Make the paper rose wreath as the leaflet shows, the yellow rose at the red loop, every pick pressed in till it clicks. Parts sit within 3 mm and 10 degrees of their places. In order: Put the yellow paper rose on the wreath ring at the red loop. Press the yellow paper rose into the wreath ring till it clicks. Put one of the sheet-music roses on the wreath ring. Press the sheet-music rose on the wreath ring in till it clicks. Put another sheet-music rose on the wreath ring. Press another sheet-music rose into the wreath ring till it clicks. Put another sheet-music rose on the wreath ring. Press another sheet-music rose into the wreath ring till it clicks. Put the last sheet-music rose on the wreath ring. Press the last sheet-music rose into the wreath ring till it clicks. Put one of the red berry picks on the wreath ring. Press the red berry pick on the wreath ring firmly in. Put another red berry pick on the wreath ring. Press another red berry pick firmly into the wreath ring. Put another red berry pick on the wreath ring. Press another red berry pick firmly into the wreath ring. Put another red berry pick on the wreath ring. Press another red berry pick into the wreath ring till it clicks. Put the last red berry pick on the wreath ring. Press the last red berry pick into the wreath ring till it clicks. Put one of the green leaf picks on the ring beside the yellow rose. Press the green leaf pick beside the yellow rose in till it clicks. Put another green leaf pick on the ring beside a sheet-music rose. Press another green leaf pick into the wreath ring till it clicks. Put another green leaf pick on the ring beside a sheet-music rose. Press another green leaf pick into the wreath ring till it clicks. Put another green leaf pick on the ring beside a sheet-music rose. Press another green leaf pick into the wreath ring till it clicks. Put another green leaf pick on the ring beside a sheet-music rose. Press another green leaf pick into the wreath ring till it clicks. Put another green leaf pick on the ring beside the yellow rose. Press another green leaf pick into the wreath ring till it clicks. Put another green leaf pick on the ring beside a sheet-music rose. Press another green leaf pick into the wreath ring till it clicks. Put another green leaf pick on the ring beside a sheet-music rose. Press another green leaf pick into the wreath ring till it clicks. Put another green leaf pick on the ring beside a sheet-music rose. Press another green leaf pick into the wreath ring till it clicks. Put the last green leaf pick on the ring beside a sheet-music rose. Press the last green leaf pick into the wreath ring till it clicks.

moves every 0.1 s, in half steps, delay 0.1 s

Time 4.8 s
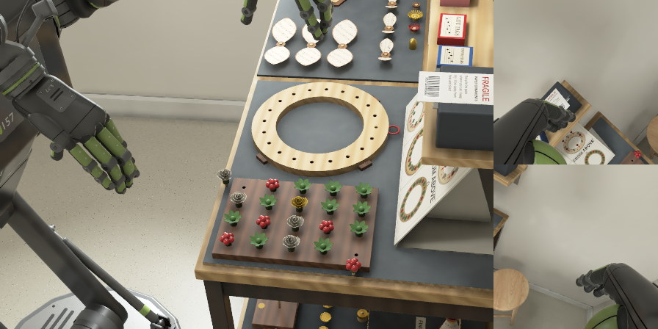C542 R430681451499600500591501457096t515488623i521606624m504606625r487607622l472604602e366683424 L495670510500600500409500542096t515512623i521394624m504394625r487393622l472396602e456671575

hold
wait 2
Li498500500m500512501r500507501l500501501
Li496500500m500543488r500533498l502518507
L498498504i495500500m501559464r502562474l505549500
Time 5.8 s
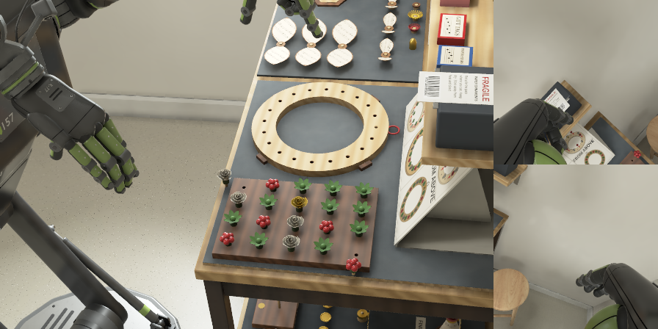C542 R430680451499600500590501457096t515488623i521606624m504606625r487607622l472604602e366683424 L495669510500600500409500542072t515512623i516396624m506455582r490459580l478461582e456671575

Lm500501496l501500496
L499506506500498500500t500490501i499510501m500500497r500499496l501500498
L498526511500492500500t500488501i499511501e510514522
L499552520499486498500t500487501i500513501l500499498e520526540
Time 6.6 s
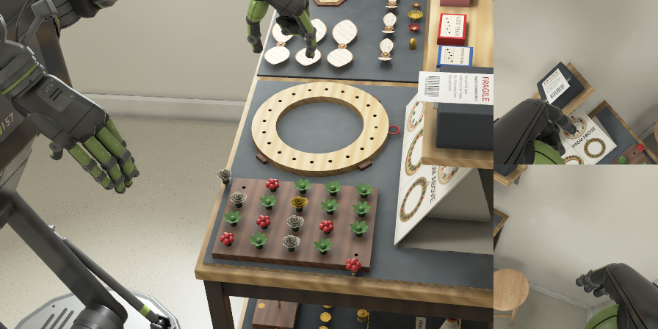C542 R430680451499600500590501457096t515488623i521606624m504606625r487607622l472604602e366683424 L495686515501600500404501528043t515494624i515415625m506456575r490460566l479461560e460679586

L497598531499472498500t501481498i502518498m500500497r500500498l500500498e512542535
L499598530500472497500t500499500i500503500m500500499r500500499l500501500e508534533
L500598532502474499500t501484497i502517497m500500499r500500498l500500499e507534527
L500600532500474500500t499506501i499492501m500500502r500500501l500500501
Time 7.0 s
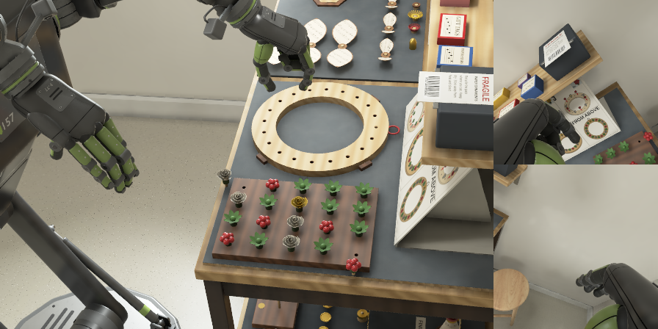C542 R430680451499600500590501457096t515488623i521606624m504606625r487607622l472604602e366683424 L496708521503600500400503507020t516478624i516430624m506456573r490460565l479461559e463687595

L497600531500472500500
L497598531500472500500
L499598530500472497500t500504500
L500598532500472497500
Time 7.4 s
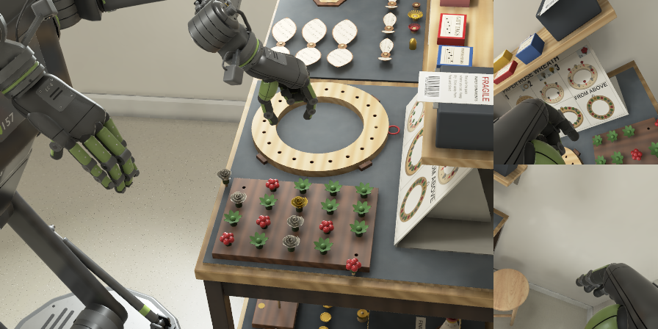C542 R430680451499600500590501457096t515488623i521606624m504606625r487607622l472604602e366683424 L496730528503600501401503487028t515483625i515423625m506456574r490460566l479461560e464698599

L500598532500472500500e499546508
L499600530500474500500e497546502
L498600526500474497500e496550501
L498600521500476497500e494552495
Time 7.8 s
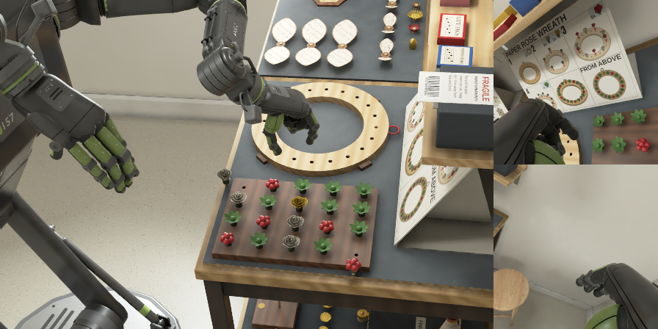C542 R430680451499600500591501457096t515488623i521606624m504606625r487607622l472604602e366683424 L496753534504600502406504466030t515484624i515422625m506456574r490460566l479461560e464709601

L499598516499480498500e493548490
L500586510500486500500
L499566506500494500500
L497540502
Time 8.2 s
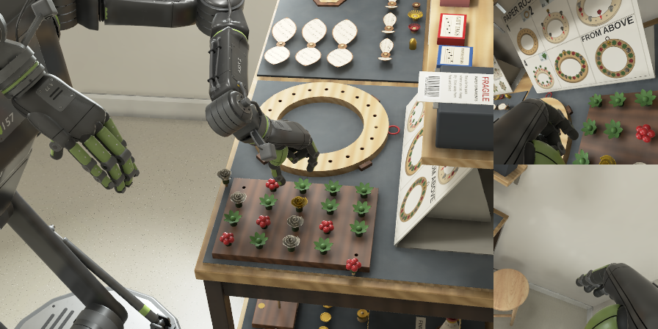C542 R430680451499600500590501457096t515488623i521606624m504606625r487607622l472604602e366683424 L496774537504600502412505452030t515484624i515422625m506456574r490460566l479461560e463719600

L498514501
L498500501
hold
L498498501
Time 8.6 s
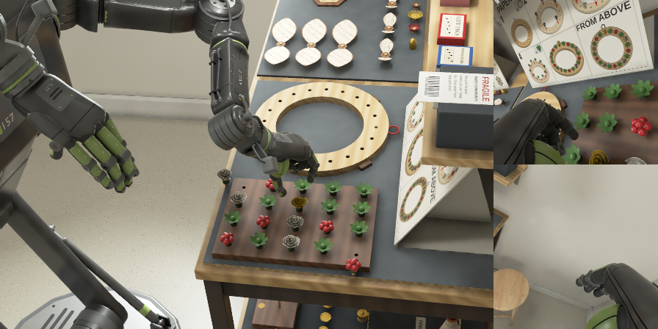C542 R430680451499600500590501457096t515488623i521606624m504606625r487607622l472604602e366683424 L496780537505600502412505452030t515484624i515422625m506456574r490460566l479461560e462722600

hold
hold
L497496502
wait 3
L500518500
L503538498
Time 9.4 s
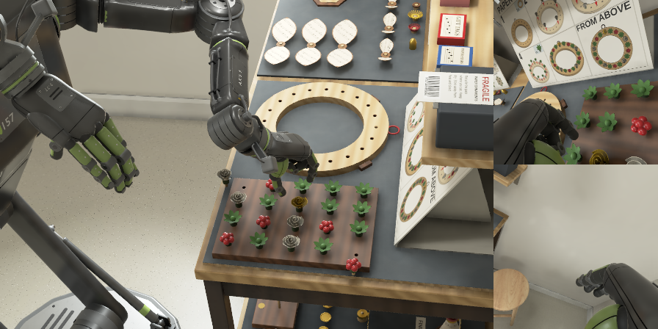C542 R430680451499600500590501457096t515488623i521606624m504606625r487607622l472604602e366683424 L496780537505600502412505452030t515484624i515422625m506456574r490460566l479461560e462722600

L502548499
L498548501
L498538501
L498526501
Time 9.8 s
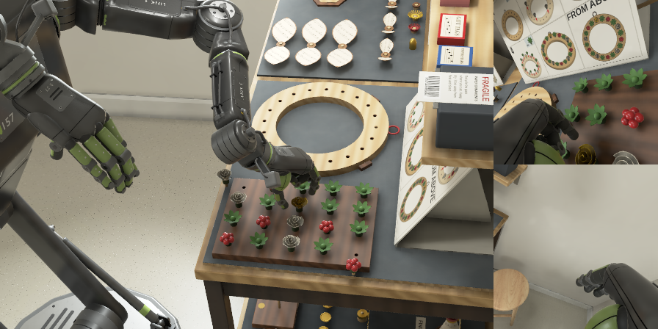C542 R430680451499600500590501457096t515488623i521606624m504606625r487607622l472604602e366683424 L497789537504600503412505452030t515484624i515422625m506456574r490460566l479461560e461727598

L498512501
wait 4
L500496503
hold
hold
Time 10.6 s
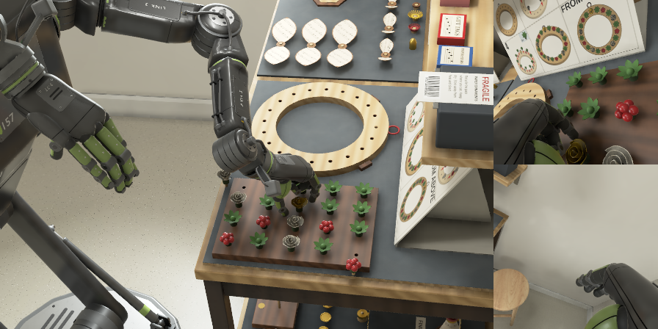C542 R430680451499600500590501457096t515488623i521606624m504606625r487607622l472604602e366683424 L497793537505600502412505452030t515484624i515422625m506456574r490460566l479461560e460729598

hold
Lt500487500i500512500
hold
Lt500488500i500513500
Lt500495500i500504500
Lt500497499i500506499m500500498r500500499l500500499
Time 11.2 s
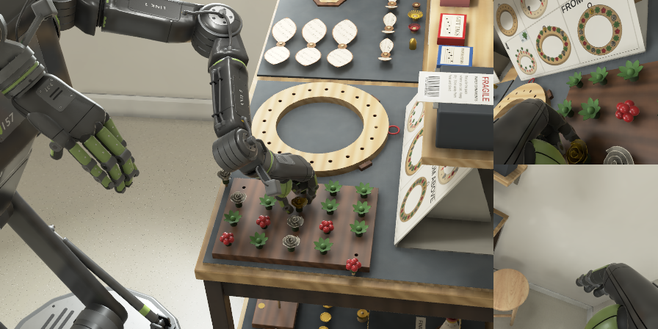C542 R430680451499600500590501457096t515488623i521606624m504606625r487607622l472604602e366683424 L497793537505600502412505452013t515473624i515433626m506456574r490460566l479461560e460729598

Lt501495499i501507498m500500497r500500497l501500497
L500488503m500500497
L500470503t500497499m500500497r500500497e506482501
L504448509t500497499m500500497r500500497l500500498e510468510
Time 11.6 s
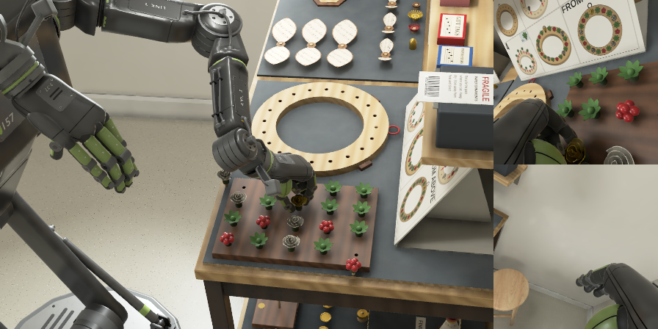C542 R430680451499600500590501457096t515488623i521606624m504606625r487607622l472604602e366683424 L497792537505600502412505452006t515469624i516439624m506456572r490460564l479461557e460728598

L512430521500498500500m500500497l500500498
L530436543m500500497r500499498
L548466566500496500500m500500497r500499498l500499498
L563490583
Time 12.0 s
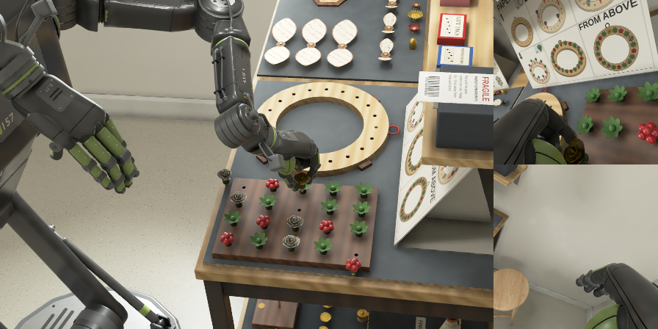C542 R430680451499600500590501457096t515488623i521606624m504606625r487607622l472604602e366683424 L502779543505600503413505451005t515468623i516440624m506456568r491460561l479461555e462721606

L566498588500496500500r499499499e492484559
L565498586500496500500r499499499e491486553
L564498585e490488546
L564498585500496500500e490490538
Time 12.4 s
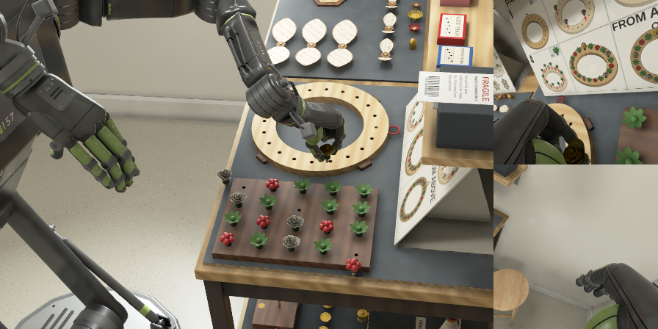C542 R430680451499600500590501457096t515488623i521606624m504606625r487607622l472604602e366683424 L514779560504600503414505449005t515468623i516440624m507456566r490459559l479460554e460718615

L562498586e491492533
L564498585499496498500e491494528
L564498585e495494518
L564502585502496499500
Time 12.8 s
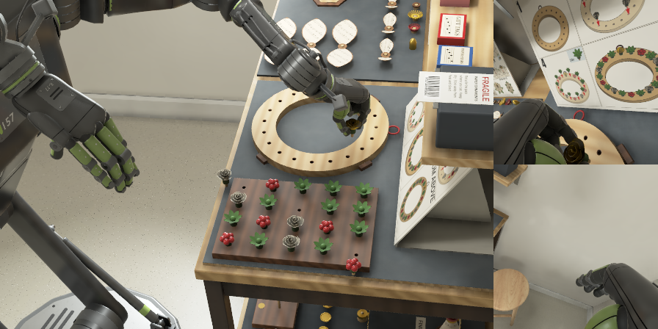C542 R430680451499600500590501457096t515488623i521606624m504606625r487607622l472604602e366683424 L529779579504600502416505447005t515468623i516440624m507456566r490458559l479460554e458716623

L559512581502496499500
L544526560
L521538530
L502536506
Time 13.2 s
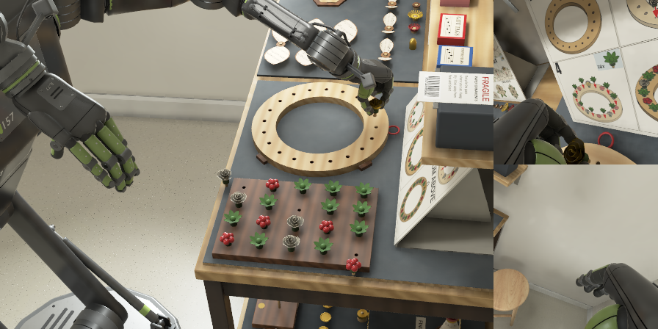C542 R431680451499600500590501457096t515488623i521606624m504606625r487607622l472604602e366683424 L542782595504600503417505445005t515468623i516440624m507456566r490458559l479460554e457717624

L496516498
hold
hold
hold
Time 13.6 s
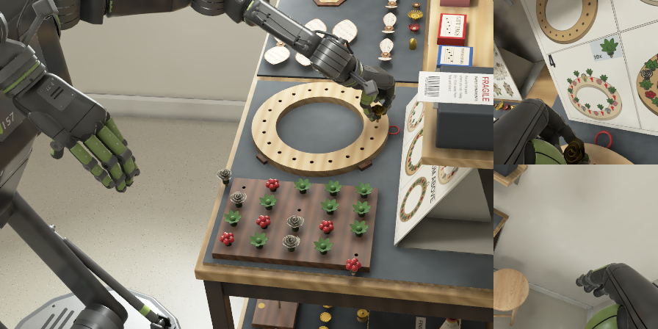C542 R430680451499600500590501457096t515488623i521606624m504606625r487607622l472604602e366683424 L542787596504600503417505445005t515468623i516440624m507456566r490458559l479460554e457720623

hold
hold
L498498497
hold
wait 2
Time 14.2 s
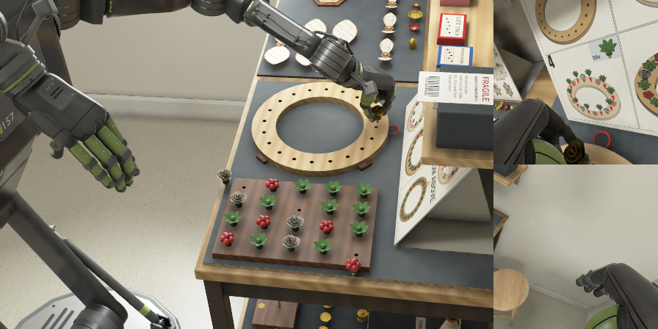C542 R430680451499600500590501457096t515488623i521606624m504606625r487607622l472604602e366683424 L542787596504600503417505445005t515468623i516440624m507456566r490458559l479460554e457720623

L496502501t501496499i500503499
L494506502m500499499r500499499l500499499
L495508503
L497508502i500503500
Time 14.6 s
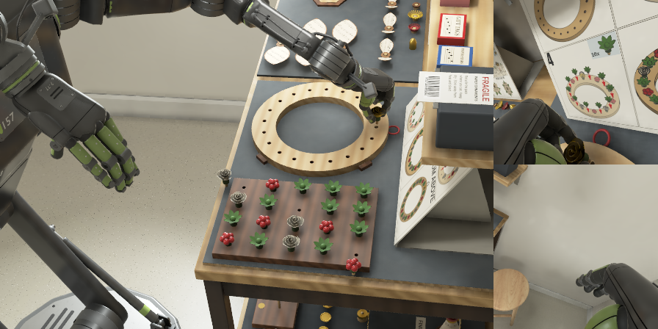C542 R430680451499600500590501457096t515488623i521606624m504606625r487607622l472604602e366683424 L542788596504600503417505445005t516468623i516440624m507456566r490458559l478459553e457720623

L497508500m500500499r500500499
L497508500
L497506500
Lt500495499i501505499
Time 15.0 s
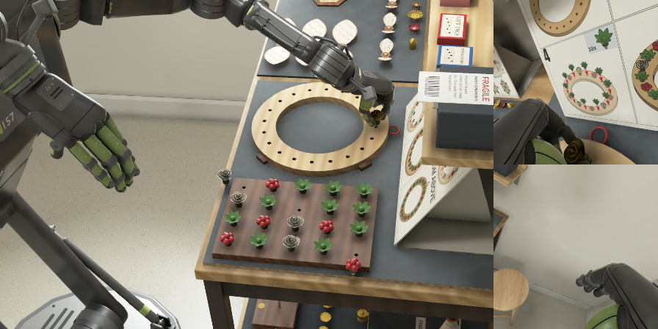C542 R431680451499600500590501457096t515488623i521606624m504606625r487607622l472604602e366683424 L542791596504600503417505445006t516468623i516439625m507455565r490458558l478459553e457721623

L497500500
hold
L497500500
L497502500
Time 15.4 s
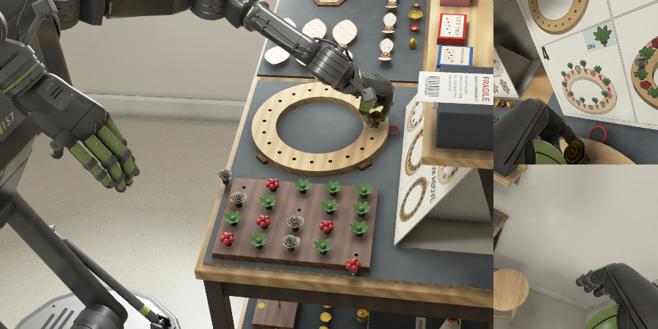C542 R430680451499600500590501457096t515488623i521606624m504606625r487607622l472604602e366683424 L542791596504600503417505445005t515468623i516440625m507455565r490458557l478459553e457722623

L497504500
L497504500
hold
hold
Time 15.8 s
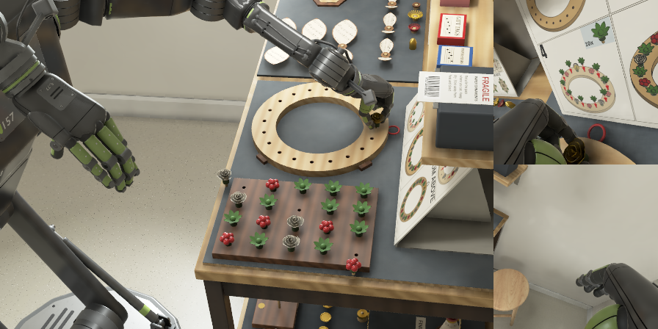C542 R431680451499600500590501457096t515488623i521606624m504606625r487607622l472604602e366683424 L542793596504600503417505445005t515468623i516440625m507455565r490458557l478459553e457722622

hold
Lt500497500i500502500
Lt500501500i500501500
Lt500502500i500498500
Lt500504500i500496500
Lt500511500i500488500m500500502r500500502l500500501
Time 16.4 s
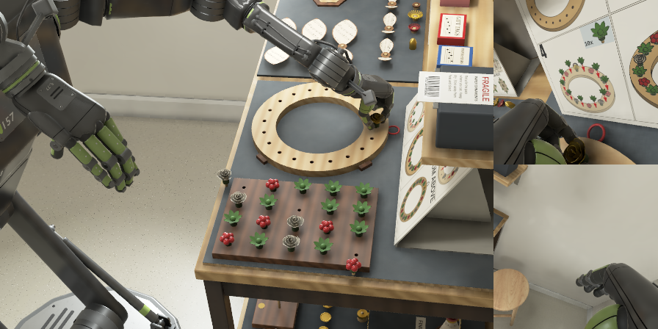C542 R431680451499600500590501457096t515488623i521606624m504606625r487607622l472604602e366683424 L542793596504600503417505445008t515470624i516438625m507455565r490458557l478459553e457722622

Lt500515500i499484500m500499504r500500503
Lt500511501m500501507r500501504l501503503
Lm500501507r500500504l501502504
Ll500500503
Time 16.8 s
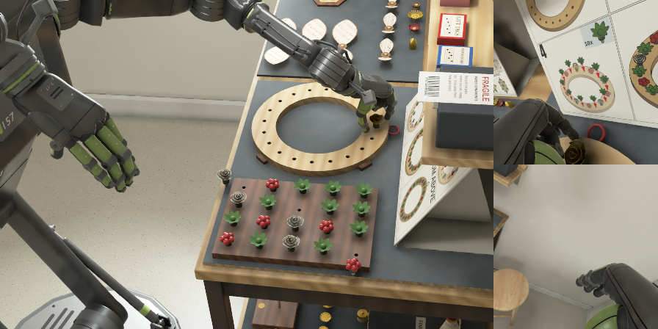C542 R430680451499600500590501457096t515488623i521606624m504606625r487607622l472604602e366683424 L542793596504600503417505445029t515484624i515423625m507456570r490458561l479460555e457722622

Lt500501500m500500503r500500502l500500503
Lr500500502
Ll501501502
L498490501r500500502
L499480498r500501501l500500501
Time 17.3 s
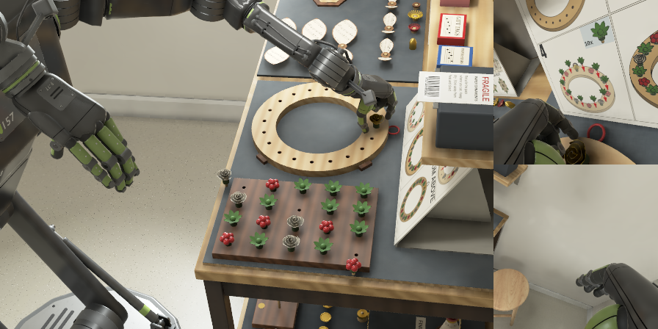C542 R430680451499600500590501457096t515488623i521606624m504606625r487607622l472604602e366683424 L542793596504600503417505445031t515485624i515422625m507456574r490458564l479461559e457722622

L496468498
L494458499r500501501
L484464491e499478513
L465482478
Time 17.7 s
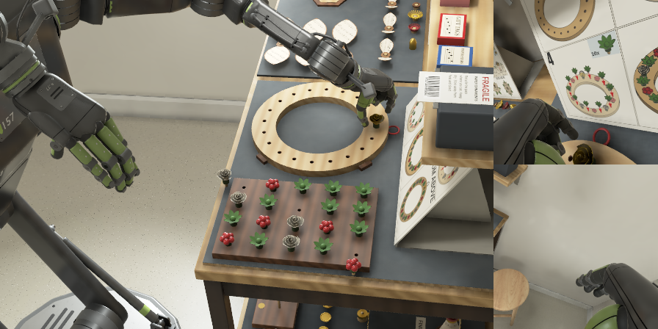C542 R431680451499600500590501457096t515488623i521606624m504606625r487607622l472604602e366683424 L541786596504600503417505445031t515485624i515422625m507456574r490459566l478461559e457718625

L461494476
L475502486
L488508494
L496512498
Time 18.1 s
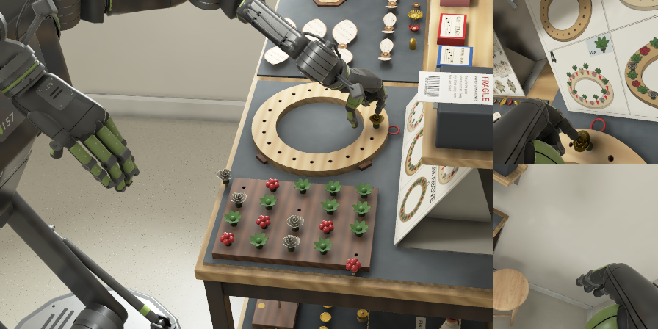C542 R430680451499600500590501457096t515488623i521606624m504606625r487607622l472604602e366683424 L535785592505600503417506445031t515485624i515422625m507456574r490460566l478461560e456718627

L497510500
hold
hold
hold
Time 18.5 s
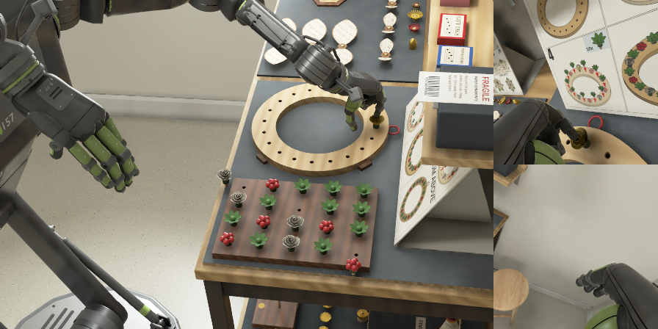C542 R430680451499600500590500457096t515488623i521606624m504606625r487607622l472604602e366683424 L535787592505600503417506445031t515485624i515421625m507456574r490460566l478461560e456719626

L493480493
L486460480
L473458451
L455474422
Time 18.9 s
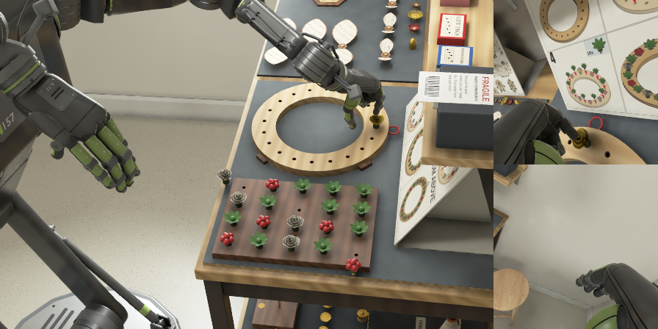C542 R431680451499600500590501457096t515488623i521606624m504606625r487607622l472604602e366683424 L534783589504600503417505445031t515485624i515421625m507456574r490460566l478461560e457718627

L445486404e515502458
L444494402e516502450
L445498404e516506443
L445500404e514512436
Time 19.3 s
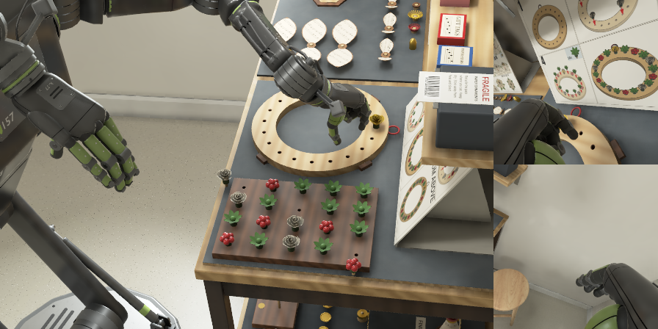C542 R430680451499600500590501457096t515488623i521606624m504606625r487607622l472604602e366683424 L524780571505600503417505445031t515485624i515421625m507456574r490460566l478461560e459718619

L448496405e512510430
L447496406
L447498406
L447500406
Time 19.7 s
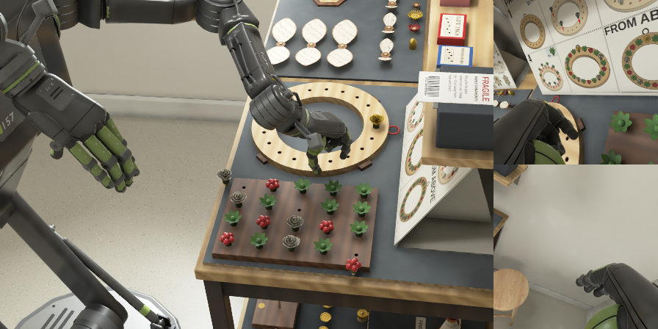C542 R430680451499600500590501457096t515488623i521606624m504606625r487607622l472604602e366683424 L511780547504600503417505445031t515485624i515421625m507456574r490460566l478461560e462721601

L447498406e498508416
L447498406e493506412
L448496407e487508411
L448498412e482508415
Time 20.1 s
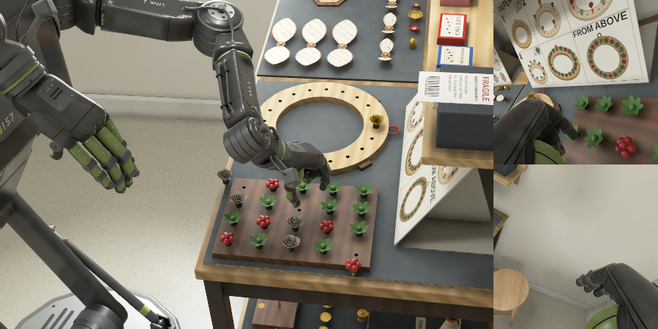C542 R430680451499600500590501457096t515488623i521606624m504606625r487607622l472604602e366683424 L501780528504600503417505445031t515485624i515421625m507456574r490460566l478461560e461722587

L459498431e482504432
L472498453
L485498479
hold
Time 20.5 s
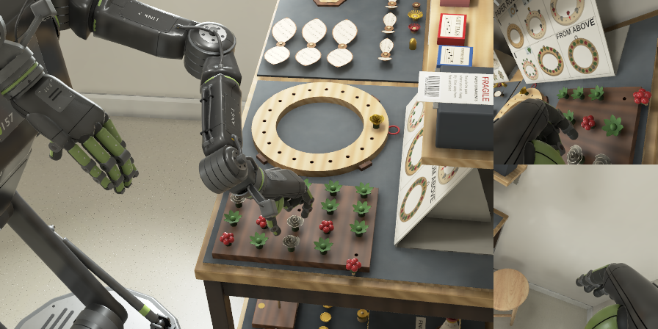C542 R430680451499600500590501457096t515488623i521606624m504606625r487607622l472604602e366683424 L492780512504600503417505445031t515485624i515421625m507456574r490460566l478461560e458723572

hold
hold
L500498503499500498500
hold
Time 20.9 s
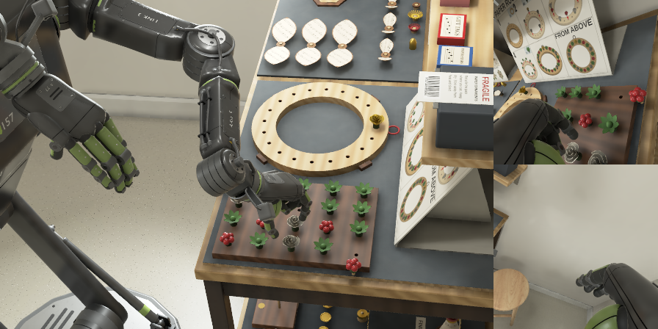C542 R430680451499600500591501457096t515488623i521606624m504606625r487607622l472604602e366683424 L492780511504600503417505445031t515485624i515421625m507456574r490460566l478461560e458724571

L500510503
L500528500
L498542501
L498546501
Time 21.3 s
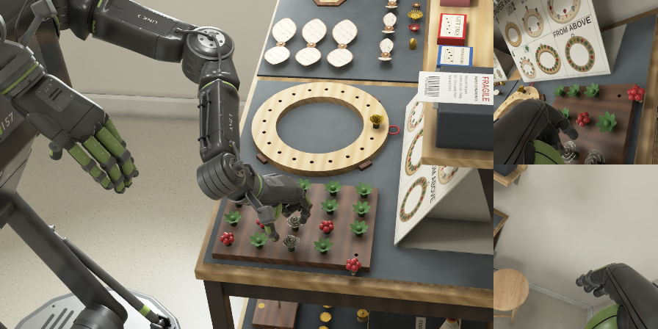C542 R430680451499600500590501457096t515488623i521606624m504606625r487607622l472604602e366683424 L492783511505600503417506445031t515485624i515421625m507456574r490460566l478461560e457725571

L498542501
L500532503
L498518504
L498506504
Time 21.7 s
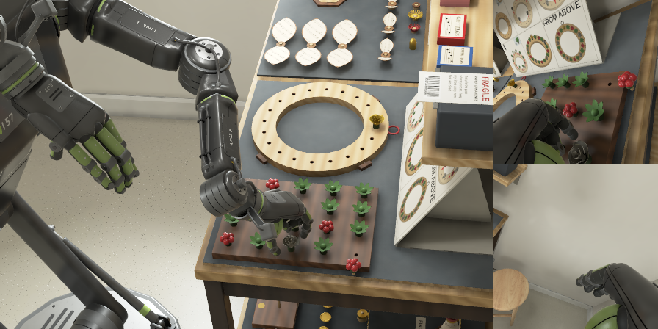C542 R430680451499600500590501457096t515488623i521606624m504606625r487607622l472604602e366683424 L492792511505600503417506445031t515485624i515421625m507456574r490460566l478461560e455730570

hold
L500498503
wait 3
L501498504
hold
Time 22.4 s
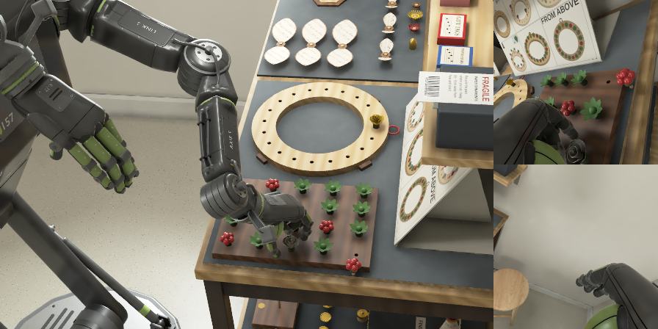C542 R430680451499600500590501457096t515488623i521606624m504606625r487607622l472604602e366683424 L492793511505600503417506445031t515485624i515421625m507456574r490460566l478461560e455730570

hold
hold
Lt500488500i500512500
hold
Lt500488500i500512500
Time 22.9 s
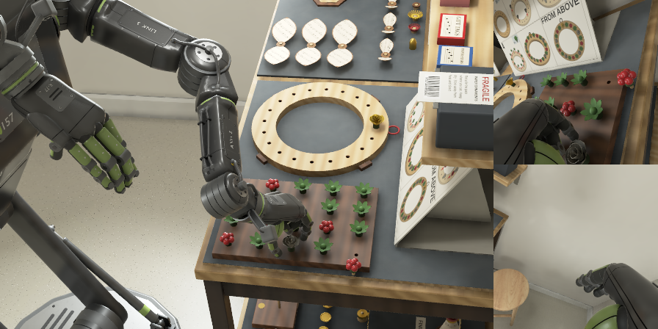C542 R430680451499600500590501457096t515488623i521606624m504606625r487607622l472604602e366683424 L492793511505600503417506445023t515480625i515427625m507456574r490460566l478461560e455730570

Lt500492500i500508500
Lt500497499i500505499m500500499r500500499l500500499
Lt500497500i500504500m499500500r500501500l501500500
L498488504t500496500i501503500
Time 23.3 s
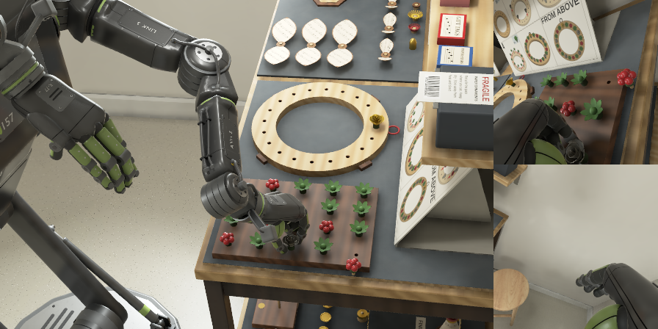C542 R430680451499600500590501457096t515488623i521606624m504606625r487607622l472604602e366683424 L492793511505600503417506445008t515470624i515437625m507456574r490460566l478461559e455730570

L498470504t500497500r500500501e508482501
L501448512t500499499i500502499e515470511
L507428527t500496498i500505498m500500498r500499498l500500498
L516436555m501500497r500500497
